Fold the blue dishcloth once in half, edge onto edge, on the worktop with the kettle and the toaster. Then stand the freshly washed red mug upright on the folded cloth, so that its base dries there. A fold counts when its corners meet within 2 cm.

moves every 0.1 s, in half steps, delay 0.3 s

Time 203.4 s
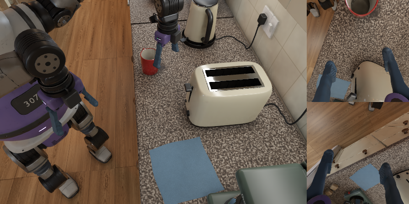C554 R451620322500600500564500577100e387578276 L514638399500600500563500577100e475570468

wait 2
L501498504
L503498512499498498500
L506496519
L505494526499498498500e489504520
L507494531498496499500e484504525
L508494535498496499500e484510530
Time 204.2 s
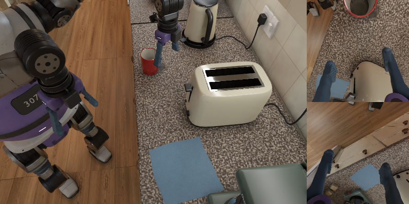C554 R451620322500600500564500577100e387578276 L514638401501600500563500578100e474571469

L507496540498496499500e482514532
L505498540498496499500e481518535
L504502541495498497500e480526537
L501506539496498499500e482530537
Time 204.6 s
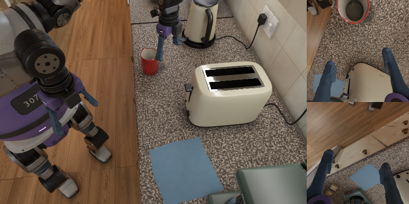C554 R451620322500600500564500577100e387578276 L516637408502600498561500579100e471573475

L497508534496498501500e485536534
L496512528494502500500e486542531
L494516521492504500500
L493520510492506502500
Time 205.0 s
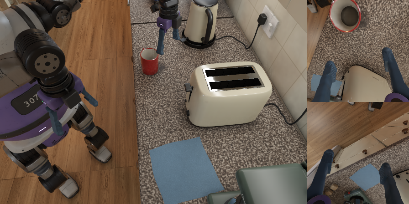C554 R451620322500600500564500577100e387578276 L516637416503600494559503581100e467579483

L490522501492508502500e496550516
L489522491492510502500e504556507
L488520479492514500500e509558502
L487520470494516500500
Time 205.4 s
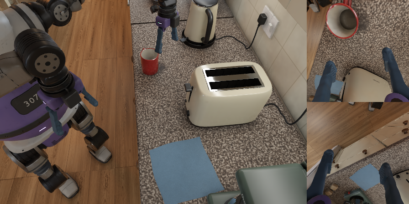C554 R451620322500600500564500577100e387578276 L515641420502599488562509578100e464589489

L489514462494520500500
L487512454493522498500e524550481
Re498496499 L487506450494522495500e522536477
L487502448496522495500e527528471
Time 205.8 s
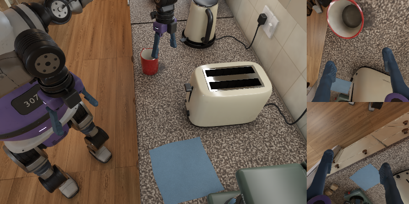C554 R451620322500600500564500577100e387578276 L512645415500598482570513570100e466601490

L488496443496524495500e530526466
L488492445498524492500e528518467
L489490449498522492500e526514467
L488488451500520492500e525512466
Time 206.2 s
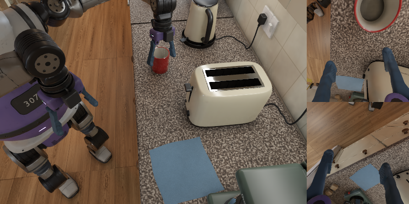C554 R451620322500600500564500577100e387578276 L509646404499598478582513556100e471610485

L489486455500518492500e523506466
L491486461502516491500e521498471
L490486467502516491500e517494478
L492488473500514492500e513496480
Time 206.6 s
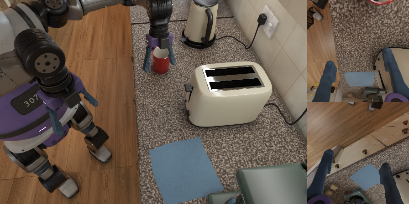C554 R451620322500600500564500577100e387577276 L507644392501597478591508542100e477614477

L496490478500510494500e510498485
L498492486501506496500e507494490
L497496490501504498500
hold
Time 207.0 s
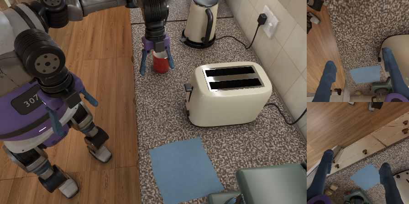C554 R451620322500600500564500577100e387578276 L505641386505597478595502531100e481613471

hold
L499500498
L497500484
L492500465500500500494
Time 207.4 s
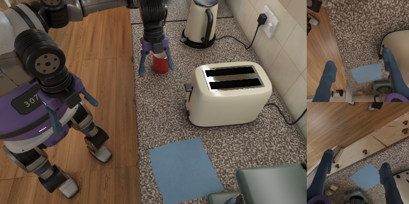C554 R451620322500600500564500577100e387578276 L504640384506598479596500529100e483613469

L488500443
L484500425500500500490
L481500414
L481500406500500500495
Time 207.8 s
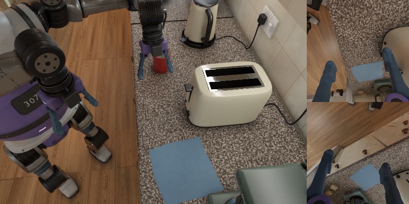C554 R451620322500600500564500577100e387578276 L503640378506598479596500529096e484614465

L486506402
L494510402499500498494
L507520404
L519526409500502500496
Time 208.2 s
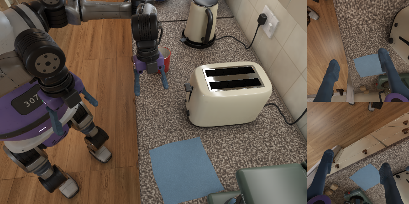C554 R451620322500600500564500577100e387578276 L499640359506598479596501529085e491617447

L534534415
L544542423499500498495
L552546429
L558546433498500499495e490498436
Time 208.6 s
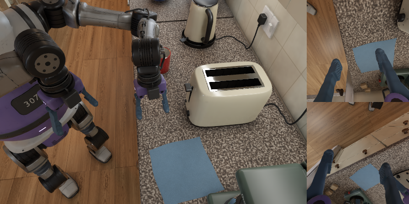C554 R451620322500600500564500577100e387578276 L502645338505598480596501528075e492619427

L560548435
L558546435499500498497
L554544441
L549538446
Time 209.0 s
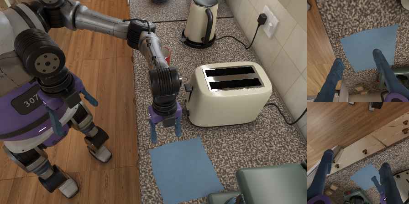C554 R451620322500600500564500577100e387578276 L513655323505598480596501528065e490620411

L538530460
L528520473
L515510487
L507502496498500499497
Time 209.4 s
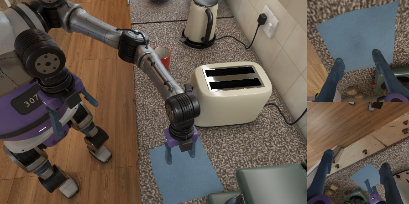C554 R451620322500600500564500577100e387578276 L524664310505598481596501528062e484618393

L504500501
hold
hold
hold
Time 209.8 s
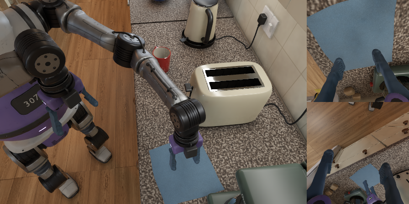C554 R451620322500600500564500577100e387578276 L526666307506598480596500528062e481617386

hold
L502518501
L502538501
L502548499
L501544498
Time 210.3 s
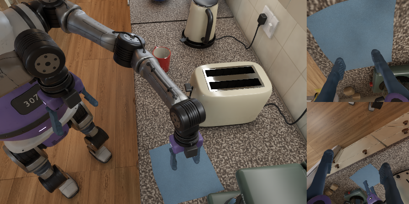C554 R451620322500600500564500577100e387578276 L526666307506598480596500528059e481617387

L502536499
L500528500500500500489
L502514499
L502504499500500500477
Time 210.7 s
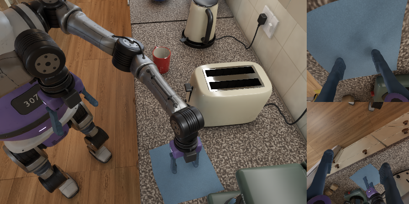C554 R451620322500600500564500577100e387578276 L527676307506598480596500528059e480621386

L502502501
L502500501500500500490
L502502501500500500490
L502502501500500500486
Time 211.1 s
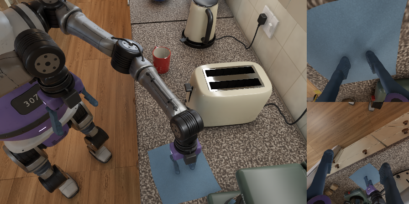C554 R451620322500600500564500577100e387578276 L527679307506598480596500528036e479622385

L502502501
L504502501500500500487
L502502499
L502502499
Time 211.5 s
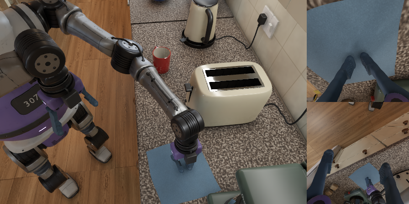C554 R451620322500600500564500577100e387578276 L528679308506598480596500528012e479622385

hold
hold
hold
L500490500500500500515
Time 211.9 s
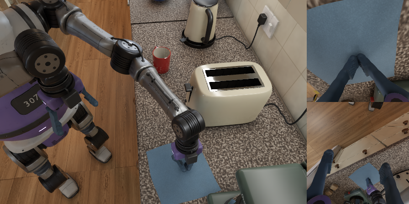C554 R451620322500600500564500577100e387578276 L528680308506598480596500528000e479622384

L498478501500498500540
L491478498500498500540
L484488494500500500540
L481498493500500500531
L482504495
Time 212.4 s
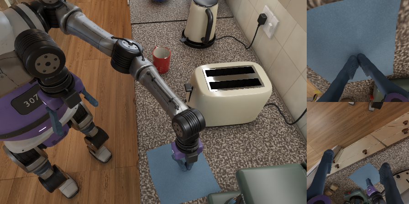C554 R451620322500600500564500577100e387578276 L528677308506598480596500529006e479621385

L487510498
L496516499
L499516498
L499514498500500500488
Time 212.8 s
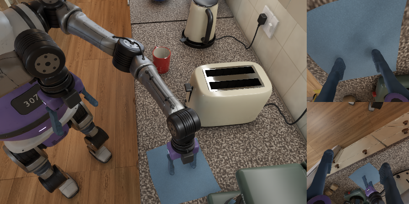C554 R451620322500600500564500577100e387578276 L525676306506598480596500529060e480622386

hold
L502506501500500500490
L504506501500500500490
L504506501500500500490
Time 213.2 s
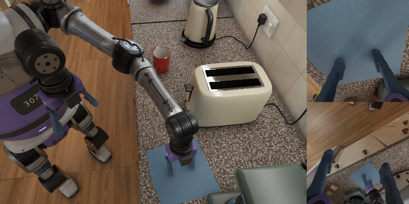C554 R451620322500600500564500577100e387578276 L524679306506598480596500529060e479624386

L505508503500500500490
L503508503502500501490
L502508501502500501490
L502510501500500500490
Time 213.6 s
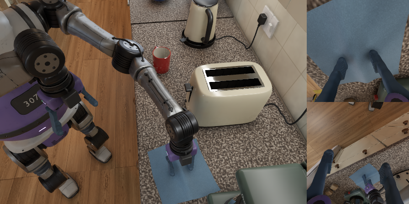C554 R451620322500600500564500577100e387578276 L524679306506598480596500529047e479624386

L503510503500500500490
L503512503500500500490
L502510501500500500491
L502510501500500500491
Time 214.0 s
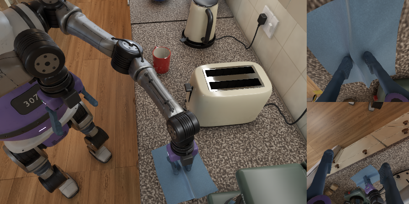C554 R451620322500600500564500577100e387578276 L525679306506598480596500529027e479623385

L502508501501500502495
hold
hold
hold
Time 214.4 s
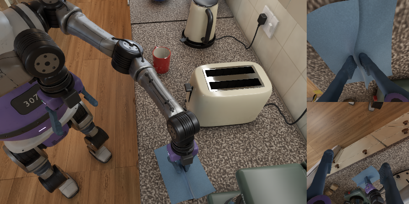C554 R451620322500600500564500577100e387578276 L525679307506598480596500529007e479624386

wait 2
L519474507504500493500
L537442512506500484500
L546424514505500482500e512452507
L544428514505500482500
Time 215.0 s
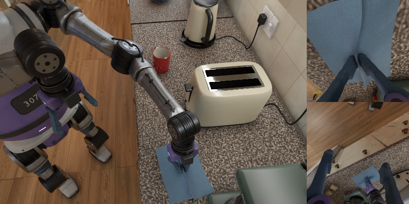C554 R451620322500600500564500577100e387578276 L526679307506598480596500529002e479623385

L529444508505500482500
L507466502506500484500
L477484494505500482500
L452496485506500479500
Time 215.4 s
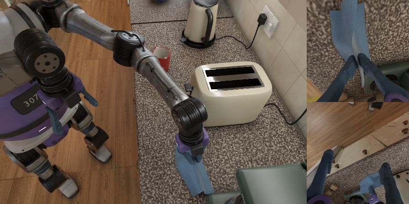C554 R451620322500600500564500577100e387577276 L535664310520597484595485528002e481615386

L434506480508500477500
L427512478507498475500
L425528478509498474500
L427544478509500474500
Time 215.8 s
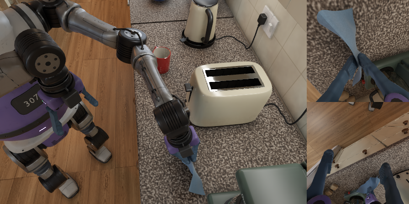C554 R451620322500600500564500577100e387578276 L528661308534593488591470527002e483615389

L436552479506500477500
L445554483505500482500
L461546488505500488500
L472534491504500491500
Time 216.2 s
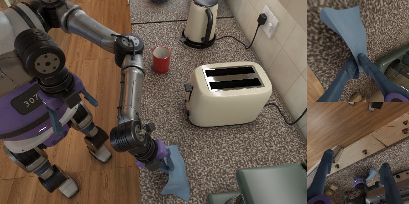C554 R451620322500600500564500577100e387578276 L512668303552585494583451525002e481619387

L486516496
hold
hold
hold
